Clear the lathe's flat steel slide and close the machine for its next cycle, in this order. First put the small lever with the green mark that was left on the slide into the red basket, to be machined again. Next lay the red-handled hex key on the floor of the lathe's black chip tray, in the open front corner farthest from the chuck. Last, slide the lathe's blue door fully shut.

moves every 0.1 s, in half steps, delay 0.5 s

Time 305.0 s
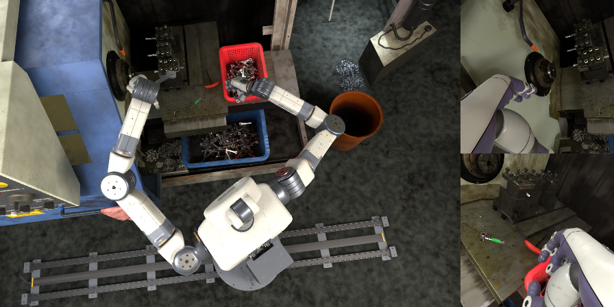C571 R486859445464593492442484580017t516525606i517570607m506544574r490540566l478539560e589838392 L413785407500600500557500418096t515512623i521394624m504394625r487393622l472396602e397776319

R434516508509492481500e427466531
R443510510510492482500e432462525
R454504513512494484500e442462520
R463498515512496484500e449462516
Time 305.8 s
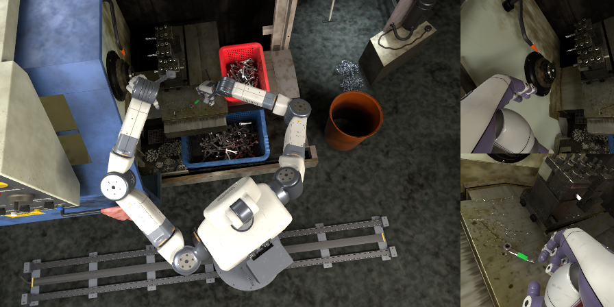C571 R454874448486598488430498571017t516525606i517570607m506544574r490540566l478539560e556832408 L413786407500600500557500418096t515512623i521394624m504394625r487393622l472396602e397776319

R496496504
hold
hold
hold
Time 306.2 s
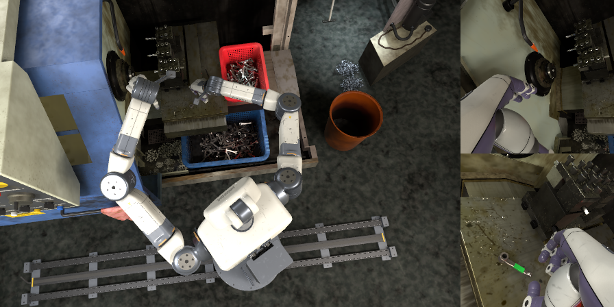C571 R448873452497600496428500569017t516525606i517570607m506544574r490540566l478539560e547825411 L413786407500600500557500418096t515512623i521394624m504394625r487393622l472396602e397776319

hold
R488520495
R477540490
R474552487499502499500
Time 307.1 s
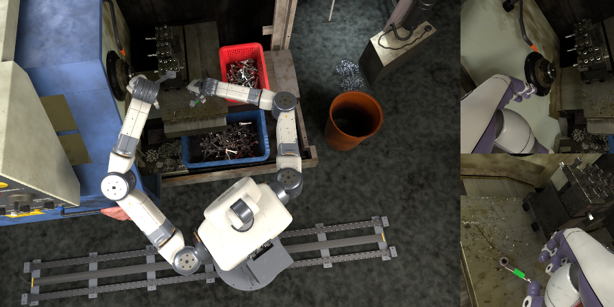C571 R445876452500600500427500569017t516525606i517570607m506544574r490540566l478539560e542824411 L413785407500600500557500418096t515512623i521394624m504394625r487393622l472396602e397776319

R500518500
hold
hold
Rt501505500i500496500
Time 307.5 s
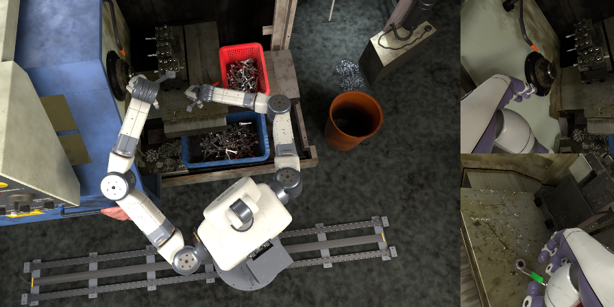C571 R441886451500600499428501569017t516525606i517570607m506544574r490540566l478539560e539829410 L413786407500600500557500418096t515512623i521394624m504394625r487393622l472396602e397776319

hold
R500500500i500496500
Ri500496500
Rt500501500i500496500
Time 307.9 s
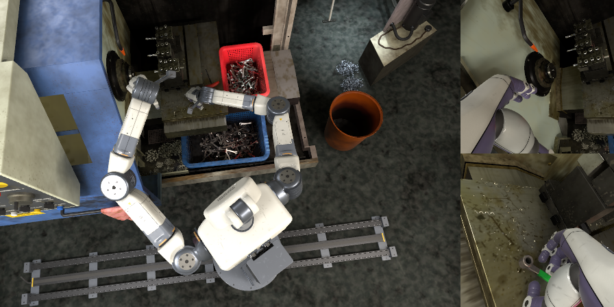C571 R441890450500600499428500569017t516525606i517570607m506544574r490540566l478539560e538831410 L413786407500600500557500418096t515512623i521394624m504394625r487393622l472396602e397776319

Rt500501500i500496500
Rt500503500i500495500
Rt500503500
Rt500503500i500495500
Rt500503500i500495500
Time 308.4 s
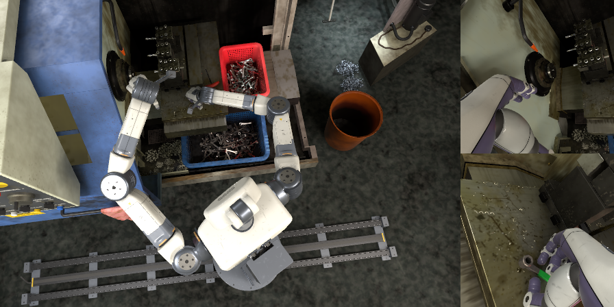C571 R441890450500600499428500569010t517529606i518565607m506544574r490540566l478539560e538831410 L413786407500600500557500418096t515512623i521394624m504394625r487393622l472396602e397776319

Rt500503500i501495500
Rt500503500i501495500
Rt500499500i500499500
Rt500501498i500498498m500500499r500500499l500500499
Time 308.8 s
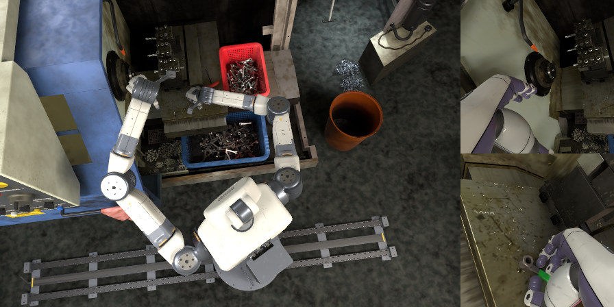C571 R441890450500600499428500569005t517532606i518560608m506543574r490540566l478539560e538831410 L413785407500600500557500418096t515512623i521394624m504394625r487393622l472396602e397776319

Rt501502498i501497497m500500497r500500497l501500497
Rt501504498i501496498
Rm500500497r500500497l501500497
Rt500504499i500495498m500500497r500500497l500500498
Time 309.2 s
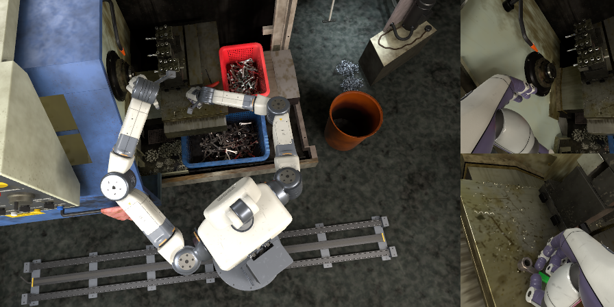C571 R441890450500600500428500569000t517535607i519555608m506543574r490540566l478539560e538831410 L413786407500600500557500418096t515512623i521394624m504394625r487393622l472396602e397776319

Rt500505498i500494497m500500497r500500497l500500498
R500500500t501506498i501493497m500500497r500500497l500501498
R500490500
R501478501t501507497m500500497r500501497l501501498e504484504
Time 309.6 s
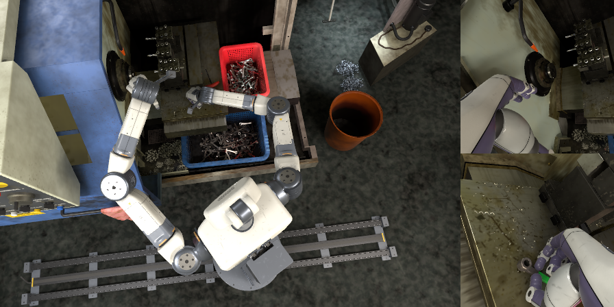C571 R441890450500600499428500569000t518535606i519555608m506544572r490540564l479539557e538831410 L413786407500600500557500418096t515512623i521394624m504394625r487393622l472396602e397776319

R504460501e509476505
R507448501m500500497l500501498e512474505
R507444501e510474504
R507450501m500501498r499501498
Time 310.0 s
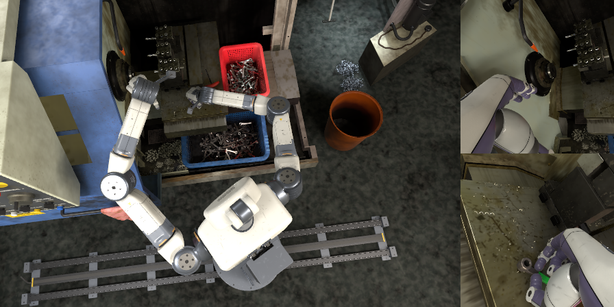C571 R441890450500600499428500569000t517535606i519555608m506544568r490540560l479540555e538831410 L413785407500600500557500418096t515512623i521394624m504394625r487393622l472396602e397776319

R504468501
hold
Rr500502499l500501499
hold
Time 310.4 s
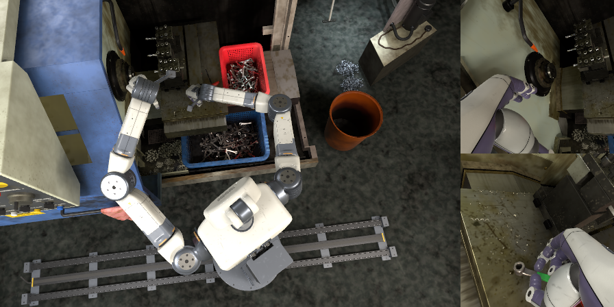C571 R442883451500600500428500569000t518534607i519554608m506544565r490541558l479541552e540827410 L413785407500600500557500418096t515512623i521394624m504394625r487393622l472396602e397776319

R504500501
R521498513
R543498527
R568498544
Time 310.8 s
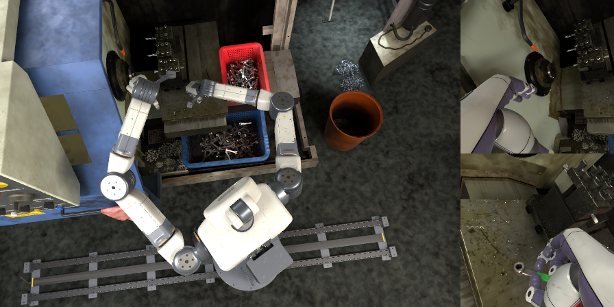C571 R443875451500600500428500569000t518534607i519554608m506545563r490542556l478541552e541824411 L413786407500600500557500418096t515512623i521394624m504394625r487393622l472396602e397776319

R587496556
R594496560e565492493
R594500557e558492492
R594498557e555494490
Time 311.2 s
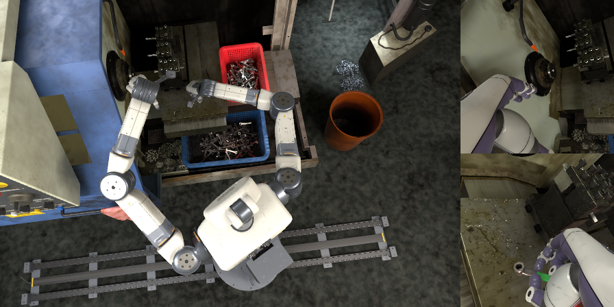C571 R444875452500600500428500569000t518534607i519554608m506545563r490543556l478542551e542824411 L413786407500600500557500418096t515512623i521394624m504394625r487393622l472396602e397776319

R595498558e549496490
R597496559e545496489
R597496562e536498489
R593508561e525502493
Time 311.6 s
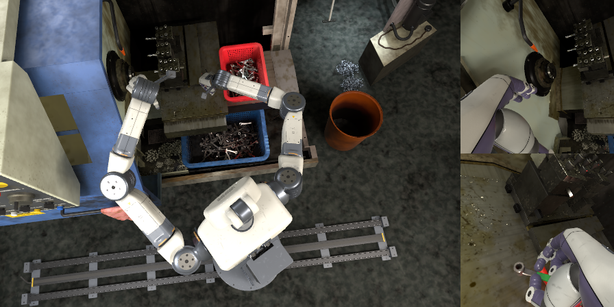C571 R461875462500600499428500569000t518534607i519554608m506545563r490543556l478542551e553823410 L413786407500600500557500418096t515512623i521394624m504394625r487393622l472396602e397776319

R584528556e514512494
R556556542e501522496
R530582524e490532496
R512584511e486534498
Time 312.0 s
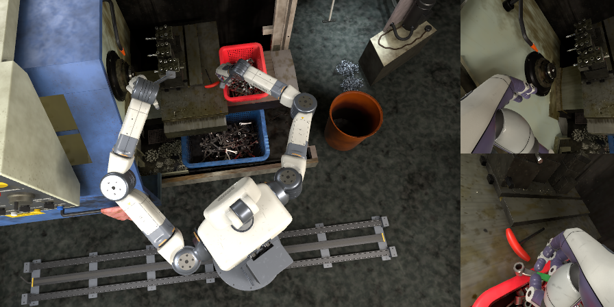C571 R481874475500600499428500569000t518534607i519554608m506545563r490543556l478542551e564822408 L413786407500600500557500418096t515512623i521394624m504394625r487393622l472396602e397776319

R506564505
R500550503
R500540500
R499522499
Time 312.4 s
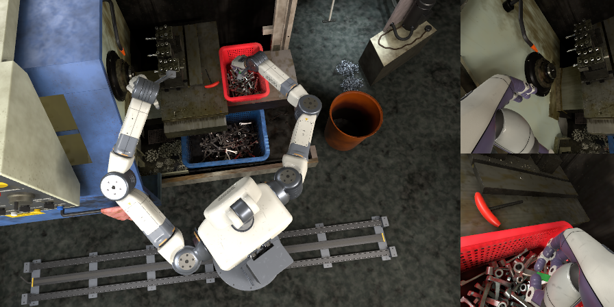C571 R498880486500600499428500569000t518534607i519554608m506545563r490543556l478542551e567824407 L413785407500600500557500418096t515512623i521394624m504394625r487393622l472396602e397776319

R499508499
hold
hold
R500498500t500504498i500497498
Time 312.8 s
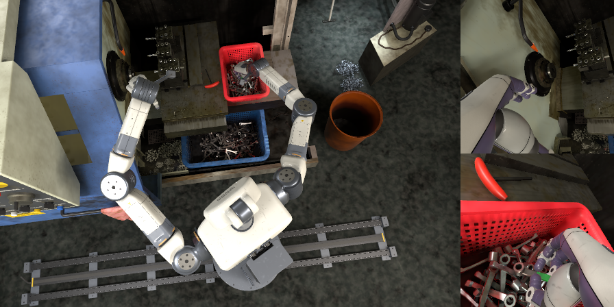C571 R500895488500600499428501569000t518534607i519554608m506545563r490543556l478542551e564831407 L413786407500600500557500418096t515512623i521394624m504394625r487393622l472396602e397776319

R500494500t501500500i500499500
R501492501t500498500i500502500
R501492501t500495500i499505500
R500492500t499491500i498513499m500500502r500499502l500499501
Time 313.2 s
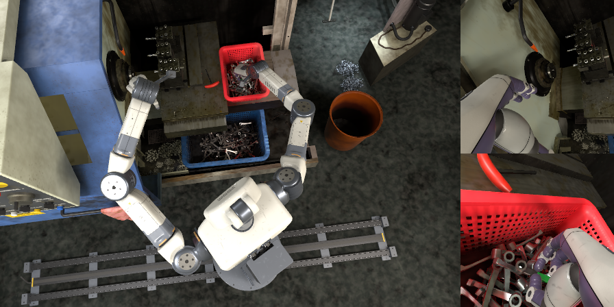C571 R499898488500600499428500569000t518534607i519554608m506545563r490543556l478542551e563832406 L413785407500600500557500418096t515512623i521394624m504394625r487393622l472396602e397776319

R500486500t500493501m500500506r500496504l501498505
R500468500t500497500r500499505l500499503
R497444500m500500506r500499503l501498505
R489418498i500501500m500499505r500501504l500500503
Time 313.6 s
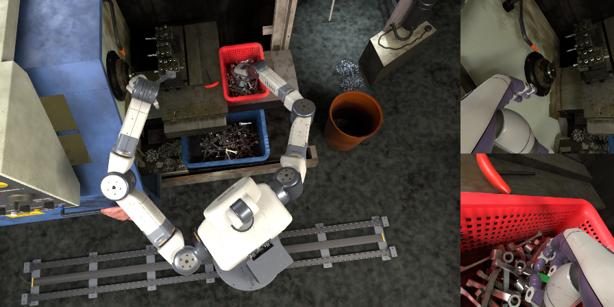C571 R499897488500600499428500569001t518534607i519554609m506545563r490543556l478542551e563832406 L413786407500600500557500418096t515512623i521394624m504394625r487393622l472396602e397776319

R480406496m500499505
R468418491500508500500r500501503l500500502e500462506
R461442484500518500500r500500502
R456466480500528500500
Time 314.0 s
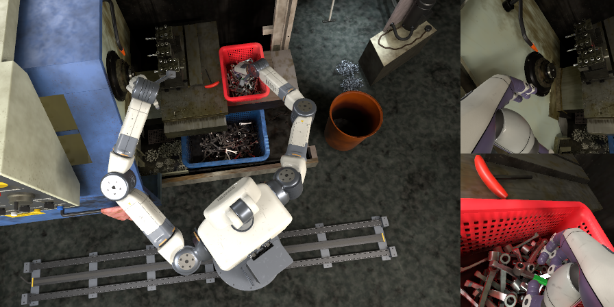C571 R500893488500600500428500569015t517526607i517567608m506544568r490540559l478541554e564830407 L413786407500600500557500418096t515512623i521394624m504394625r487393622l472396602e397776319

R456480477500534500500r500499501l501500501
R452486473500536500500r500499501
R447488469500536500500l500499501
R444490469500536500500r500500501l500499501
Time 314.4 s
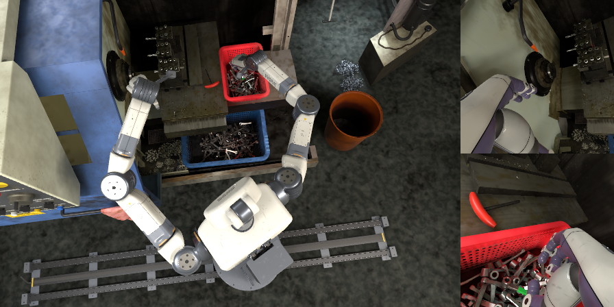C571 R496876487500600500429500571014t518526607i517568608m506543574r490541563l478540558e566823407 L413785407500600500557500418096t515512623i521394624m504394625r487393622l472396602e397776319

R442490469500536500500
R442490469500536500500e448490510
R446492471500534500500e445490510
R459494477500528500500
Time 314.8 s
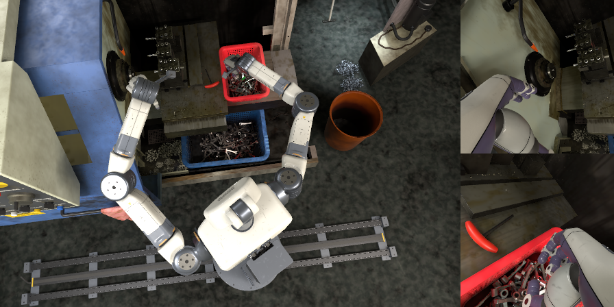C571 R486870482500600500447500585014t518526607i517568608m506543574r490541565l479540559e563820409 L413785407500600500557500418096t515512623i521394624m504394625r487393622l472396602e397776319

R472496483500520500500
R485494492
hold
hold
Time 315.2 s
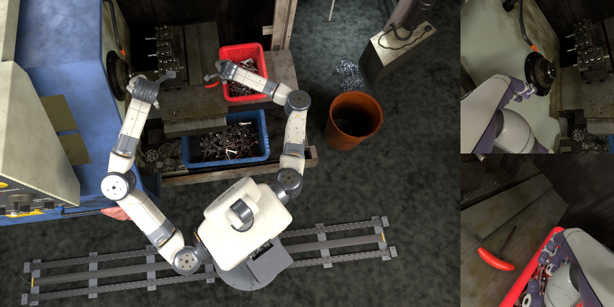C571 R474868475500600500471500596014t518526607i517568608m506543574r490541566l479539560e555819410 L413785407500600500557500418096t515512623i521394624m504394625r487393622l472396602e397776319

hold
hold
Rt500498504i500504506m499500504
Rt500488513i500515515m499502521
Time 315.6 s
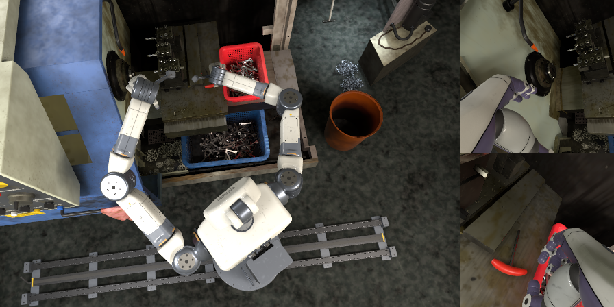C571 R468867472500600501486499599014t518526607i517568608m506543574r490541566l479539560e548818411 L413785407500600500557500418096t515512623i521394624m504394625r487393622l472396602e397776319

Rt499474517i502528516m498523542
Rt499468511i503529509m500555544
Rt499476504i505520502m501553528
Rt499488499i505509499m502536508
Rt499494499i504503499m501517500
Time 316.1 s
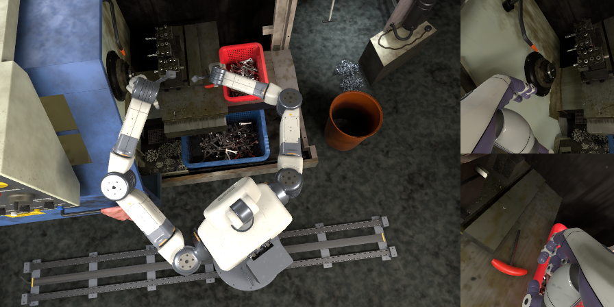C571 R468867472500600500486500599015t518526608i517569609m506543575r490541566l479539560e548818411 L413786407500600500557500418096t515512623i521394624m504394625r487393622l472396602e397776319

Rt499498499
hold
Ri500501500
hold
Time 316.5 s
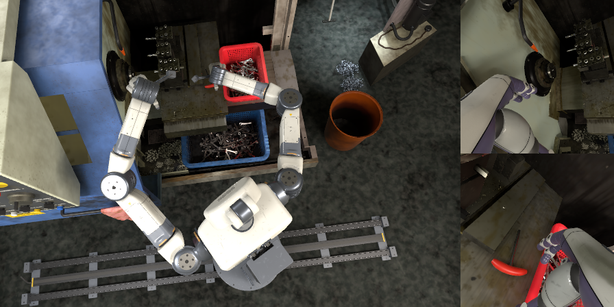C571 R468867472500600500486500599088t517493624i520602625m505589625r490541566l479539560e548818411 L413786407500600500557500418096t515512623i521394624m504394625r487393622l472396602e397776319

hold
hold
hold
R487514502t500512502i500488502m500492500
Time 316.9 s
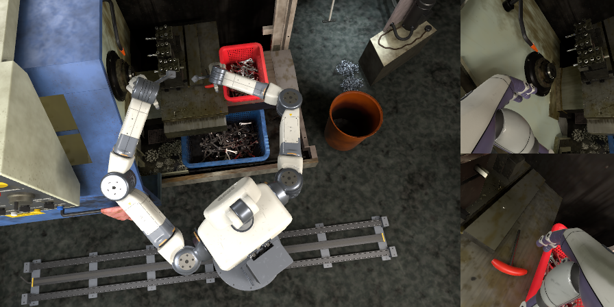C571 R468867472500600500486500599096t515488623i524605624m506606626r490541566l479539560e548818411 L413786407500600500557500418096t515512623i521394624m504394625r487393622l472396602e397776319

R473526506499502499500t500515502i500484502m500488500
R464534508i500486500m500489499
R464534508t500507500i500491499m500489500
R469538505t500506500i500490500m500488500
R476536503t500500498i500488500m500488500
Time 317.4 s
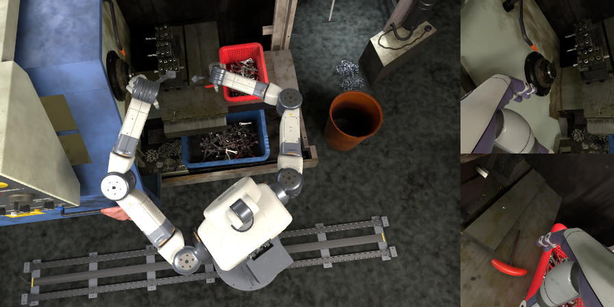C571 R468867472500600500486500599096t515488623i524606624m506606626r490541566l479539560e548818411 L413785407500600500557500418096t515512623i521394624m504394625r487393622l472396602e397776319

R487534502t499501498i500488500m500488500
R496536502t500508499i500495500m500489500
R499536501t500511500i500496500m500495500
R500532500t500512500m500496500
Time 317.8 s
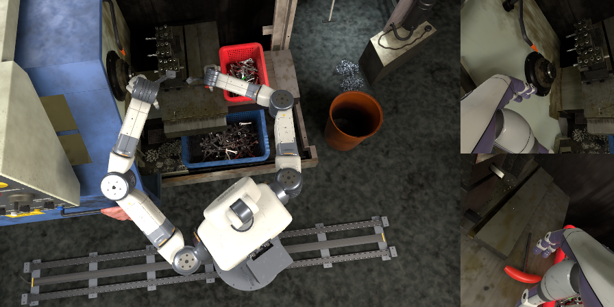C571 R461874473500600499486501599069t515505627i524587625m506591625r490541566l479539560e540821411 L413786407500600500557500418096t515512623i521394624m504394625r487393622l472396602e397776319

R500518500t500501500i500497500e499502499
Rt500507499i500494499m500495500r500500498l500501498
Rt501512498i499491498m500491499r500500497l501500497
Rt501519497i499489498m500488498l501500497
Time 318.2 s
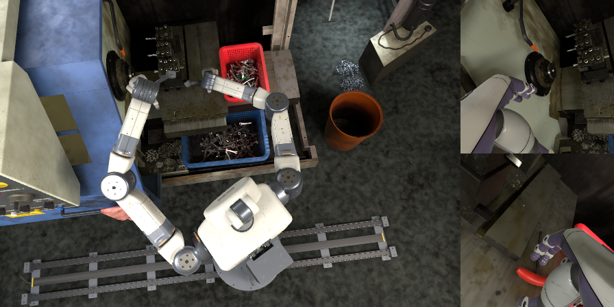C571 R458882474500600500486501599051t515510624i524576625m506575625r490541566l479539560e536825411 L413785407500600500557500418096t515512623i521394624m504394625r487393622l472396602e397776319

Rt501517496i499490498m500489498r500500497l501501497
Rt501512497i499492499m500492500r500500497l501500497
R501510499t500505499i500497500m500496501r500500497l500500498
Rt500501500i500496500m500497501r500500497l500500498
